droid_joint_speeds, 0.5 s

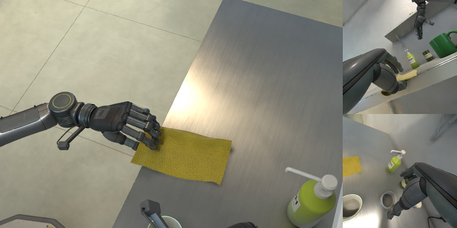R joints 35 23 119 22 -113 20, 645 -296 219, 0 0 -100, 100 0 0, 114, tips 18 -13 147, 25 124 148, 5 125 149, -15 125 145, -33 123 122. L joints 2 -4 89 96 -43 -92, 609 52 16, 60 -63 -49, -41 29 -87, 33, tips 18 -30 148, 25 -79 149, 5 -82 149, -15 -79 145, -32 -81 130. Torso joints 860. Camera 526 -393 965, 16 47 -87, 93 -38 -3

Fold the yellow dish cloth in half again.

[0.00, 0.00, 0.00, 0.00, 0.00, 0.00, 0.00, 0.000, 0.000, 0.000, 0.000, 0.000, 0.000, 0.000, 0.000, 0.000, 0.000, 0.000, 0.000, 0.000, 0.000, 0.000, -0.01, 0.00, 0.01, 0.01, 0.00, 0.00, 0.86, -0.002, -0.014, 0.000, 0.000, 0.014, 0.000, 0.000, 0.012, 0.000, 0.000, 0.016, 0.000, 0.000, 0.015, 0.000, 0.000]
